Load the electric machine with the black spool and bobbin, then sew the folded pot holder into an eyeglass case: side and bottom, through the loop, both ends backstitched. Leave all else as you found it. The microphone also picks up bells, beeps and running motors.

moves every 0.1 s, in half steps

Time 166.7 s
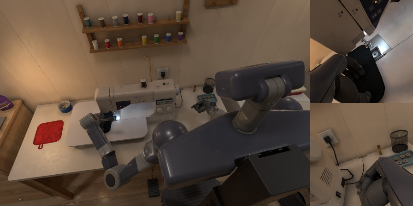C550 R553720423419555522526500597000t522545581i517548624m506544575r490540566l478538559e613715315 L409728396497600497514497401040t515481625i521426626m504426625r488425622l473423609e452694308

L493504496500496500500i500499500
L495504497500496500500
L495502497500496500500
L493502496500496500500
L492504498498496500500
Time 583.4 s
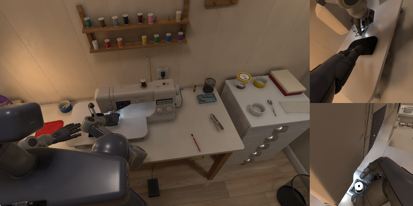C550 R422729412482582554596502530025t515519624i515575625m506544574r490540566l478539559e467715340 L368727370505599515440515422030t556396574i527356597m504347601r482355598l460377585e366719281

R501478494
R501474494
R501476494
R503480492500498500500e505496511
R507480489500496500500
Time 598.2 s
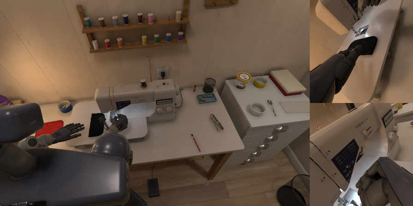C550 R435713404462548579590501543000t521544580i517548624m506544574r490540566l478538560e447714280 L368727370505599515440515422030t556396574i527356597m504347601r482355598l460377585e366719281

R492510495481506492500
R490512497481506492500
R486514498479504492500
R482514498479504492500
R482516498481504494500
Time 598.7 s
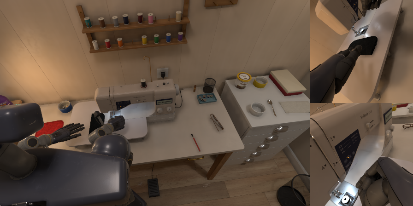C550 R431717403471566569593502538000t521544580i517548624m506544574r490540566l478538560e454720295 L367727370505599515440515422030t556396574i527356597m504347601r482355598l460377585e366719281

R484518498483504494500e604510632
R488520499483504492500e595496637
R490516501483504492500e552486610
R488514501483504494500e518486576
R488512501487502494500e504488551
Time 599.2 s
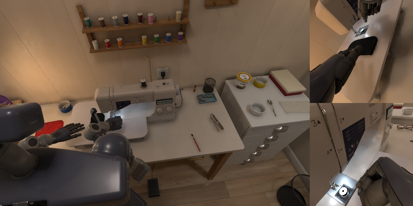C550 R428723403478578559594501534000t521544580i517548624m506544574r490540566l478538560e471719324 L368727370505599515440515422030t556396574i527356597m504347601r482355598l460377585e366719281

R490514501490502497500
R494516501492502497500
R496518504494502497500
R498518504494502497500
R498510502
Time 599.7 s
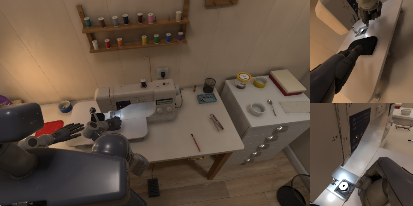C550 R427728404482582554595500532000t521544580i517548624m506544574r490540566l478538560e470718330 L368727370505599515440515422030t556396574i527356597m504347601r482355598l460377585e366719281

hold
R500500498
hold
hold
R500500498
R500502498
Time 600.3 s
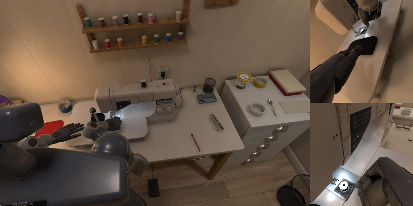C550 R427728404482582554595500532000t521544580i517548624m506544574r490540566l478538560e470718330 L368727370505599515440515422030t556396574i527356597m504347601r482355598l460377585e366719281

R500504498
R500506498
R500506498
R500504498
R500506498i500498500
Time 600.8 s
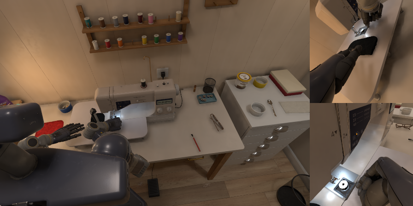C550 R427729404482582555595500532000t521544580i517548624m506544574r490540566l478538560e470718329 L368727370505599515440515422030t556396574i527356597m504347601r482355598l460377585e366719281

R500500498
Ri500501500
hold
Ri500502501
hold
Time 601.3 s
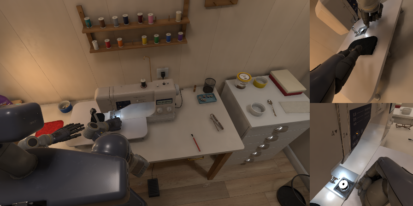C550 R427730404482582554595500532000t521544580i518546624m506544574r490540566l478538560e470718329 L368727370505599515440515422030t556396574i527356597m504347601r482355598l460377585e366719281

R500498498
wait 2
R500500498
R500502498
R500504498
Ri499501500
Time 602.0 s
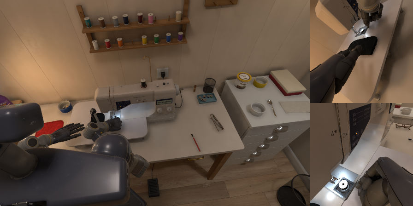C550 R427730404482582555595500532000t521544580i518547624m506544574r490540566l478538560e470718329 L368727370505599515440515422030t556396574i527356597m504347601r482355598l460377585e366719281

Ri499502501
hold
hold
Ri499503501
R500504500i499502501
R500504502
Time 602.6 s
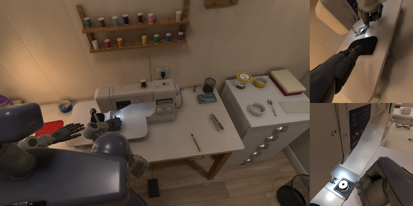C550 R427730404482582555595500532000t521544580i517546624m506544574r490540566l478538560e470718329 L368727369505599515440515422030t556396574i527356597m504347601r482355598l460377585e366719281

R500502504i499503501
R500502504
R500502504i499504501
hold
Ri499505501
R500502498
hold
R500502500
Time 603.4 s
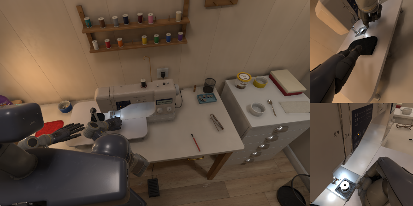C550 R427730406482582555595500532000t521544580i517546624m506544574r490540566l478538560e470718330 L367727370505599515440515422030t556396574i527356597m504347601r482355598l460377585e366719281

R500502502i499506502
R500502504
R502502504i499507502
R502504504
hold
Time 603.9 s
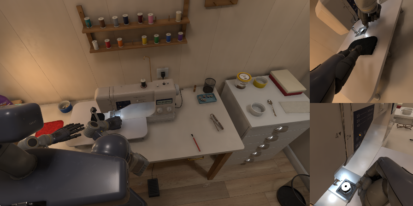C550 R427729407482582555595500532000t521544580i517548625m506544574r490540566l478538560e470718331 L367727370505599515440515422030t556396574i527356597m504347601r482355598l460377585e366719281

hold
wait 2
R500502502
R500502504
R500502504i499504501
R500502504i499503501
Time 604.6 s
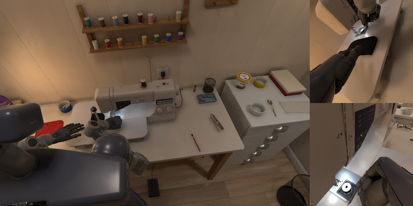C550 R427730407482582554595500532000t521544580i517549625m506544574r490540566l478538560e470718332 L368727369505599515440515422030t556396574i527356597m504347601r482355598l460377585e366719281

hold
hold
hold
R500502504i499503501
R499502506
R499502506
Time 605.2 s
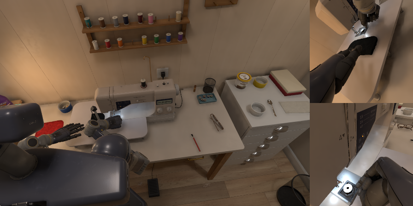C550 R427729408482582554595500532000t521544580i517549625m506544574r490540566l478538560e470717332 L367727370505599515440515422030t556396574i527356597m504347601r482355598l460377585e366719281

R500502504
Ri499502500
hold
R500504500i500501500
Ri499506502
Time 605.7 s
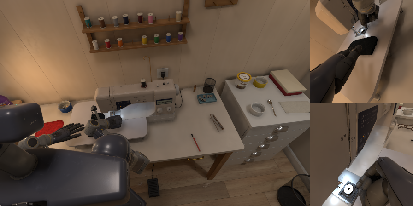C550 R427729409482582555595500532000t521544580i517549624m506544574r490540566l478538560e470717333 L368727370505599515440515422030t556396574i527356597m504347601r482355598l460377585e366719281

Ri499501501
R498506500i499505502
R500510500i499502501
Ri500501500
R500512500
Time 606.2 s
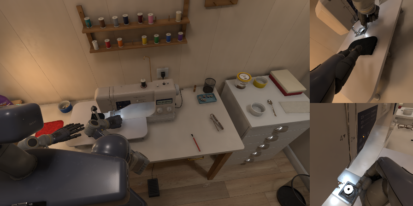C550 R427730409482582555595499531000t521544580i517547624m506544574r490540566l478538560e470717332 L368727369505599515440515422030t556396574i527356597m504347601r482355598l460377585e366719281

Ri500499500
Ri499502501
Ri499501501
R496512498i499503501
Ri499504501
Ri499503501
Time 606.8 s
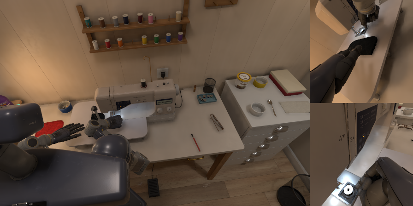C550 R427730409482581555595499531000t521544580i518546624m506544574r490540566l478538560e470717332 L368727369505599515440515422030t556396574i527356597m504347601r482355598l460377585e366719281

Ri499504501
R496512498
Ri499505501
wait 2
R498512498
R500512498
R500512498
R500512498
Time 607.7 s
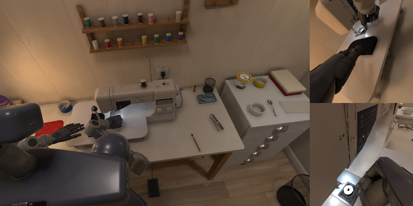C550 R428730409482581555595500532000t521544580i518545623m506544574r490540566l478538560e470717332 L368727369505599515440515422030t556396574i527356597m504347601r482355598l460377585e366719281

Ri498509503
Ri498510503
Ri498508502
Ri498509503
R500512498
R502512498
